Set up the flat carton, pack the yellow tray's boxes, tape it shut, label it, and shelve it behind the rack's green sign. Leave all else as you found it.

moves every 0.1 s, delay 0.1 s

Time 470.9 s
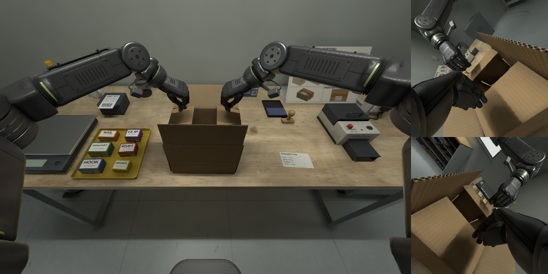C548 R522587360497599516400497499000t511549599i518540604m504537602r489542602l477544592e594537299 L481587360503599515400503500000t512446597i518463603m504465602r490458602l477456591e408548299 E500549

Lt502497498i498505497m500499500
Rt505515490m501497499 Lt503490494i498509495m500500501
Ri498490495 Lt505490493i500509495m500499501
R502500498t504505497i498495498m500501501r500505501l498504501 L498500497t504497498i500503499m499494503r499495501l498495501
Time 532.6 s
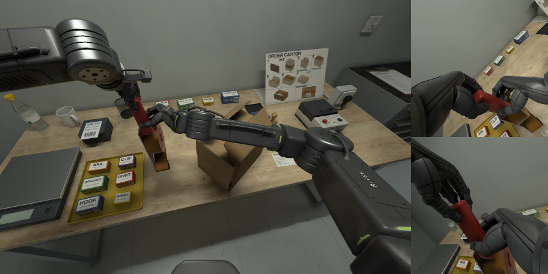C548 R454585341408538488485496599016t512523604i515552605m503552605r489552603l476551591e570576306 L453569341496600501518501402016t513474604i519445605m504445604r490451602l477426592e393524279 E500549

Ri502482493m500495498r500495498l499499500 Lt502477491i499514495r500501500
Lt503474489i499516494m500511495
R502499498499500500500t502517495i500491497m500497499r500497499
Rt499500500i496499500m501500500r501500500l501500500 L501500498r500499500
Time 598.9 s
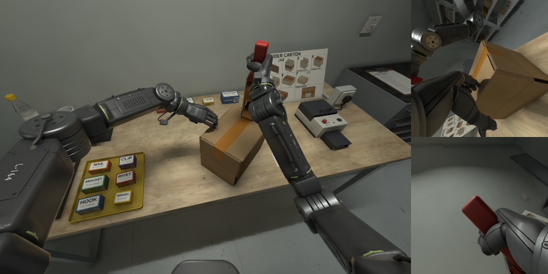C548 R534551382442487580578464551000t513547584i518529566m503525565r494518563l486523572e575609283 L501613369535586538412516545072t513503604i517418605m503418605r489418603l477418589e424564307 E500549

R488504485
R490504488502500500500
R494504493 Li504511502
hold
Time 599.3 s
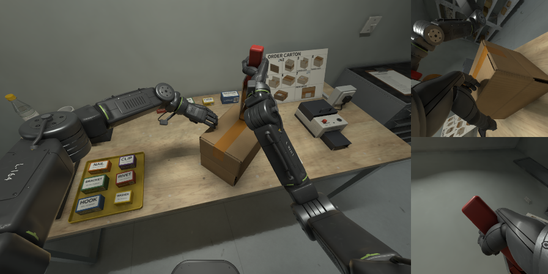C548 R530552377441486580577460550000t513547584i518529566m503525565r494518563l486523572e572611281 L501613369535586538412517545072t513503604i517418605m503418605r489418603l477418589e424564307 E500549

R499504500500500501500
hold
hold
hold
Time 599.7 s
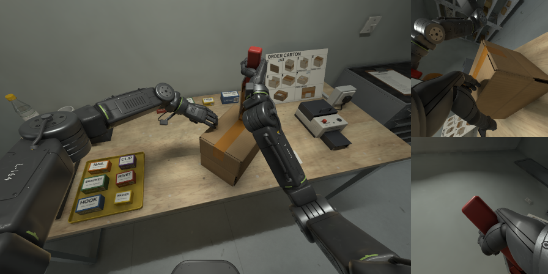C548 R529552376441486579577459549000t513547584i518529566m503525565r494518563l486523572e572611281 L501613369535586538412517545072t513503604i518418605m503418605r489418603l477418589e424564307 E500549

R503497504497500503500
R505492506495500505500
R506489508493500507500e504489513
R505488506492500508500
R502490502491500507500
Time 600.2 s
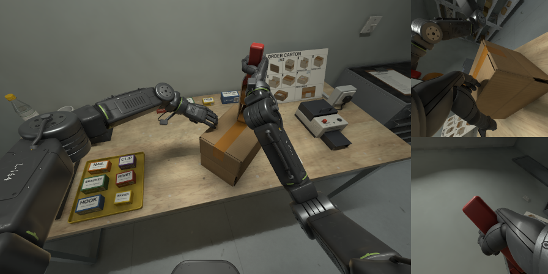C548 R531550378442487580579466552000t513547584i518529566m503525565r494518563l486522572e573609283 L501613368536586537412517545073t513503604i518418605m503418605r489418603l477418589e424564306 E500549

R499494497490500507500
R495497493490500507500
R493499490490500506500
R491499488492500505500 Li503511502
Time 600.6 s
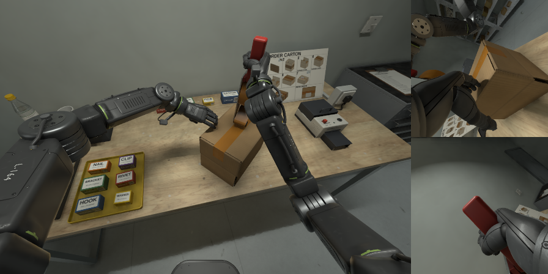C548 R530548377443490581581479555000t513547584i518529566m503525565r494518563l486522572e571608285 L501613368536586537412517545073t513503604i518418605m503418605r489418603l477418589e424564306 E500549

R491499487493500504500
R489499485495500504500
R488498483496500503500e492502500 Li503512501
R488499482496500502500e497500501
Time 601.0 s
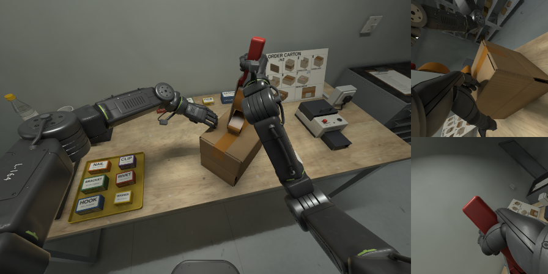C548 R527548373443493582582487556000t513547584i518529566m503525565r494518563l486522572e568608285 L501613368536586537412517545073t513503604i518418606m503418605r489418603l477418589e424564306 E500549

R488499481496500502500e499499501
R490500484e501499501
R491500487498500501500e502499502
hold
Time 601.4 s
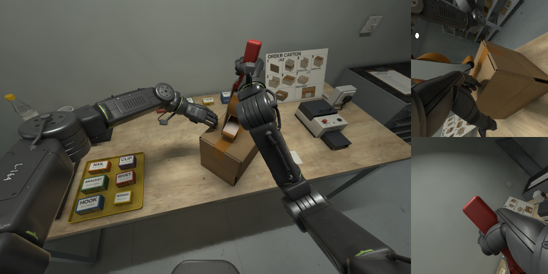C548 R523548367443495582582492556000t513547584i518529566m503525565r494518563l486522572e568608285 L501613368536586537412517545072t513503604i518419605m503418605r489418603l477418589e424564307 E500549

R497500496499500500500
hold
hold
R501499500
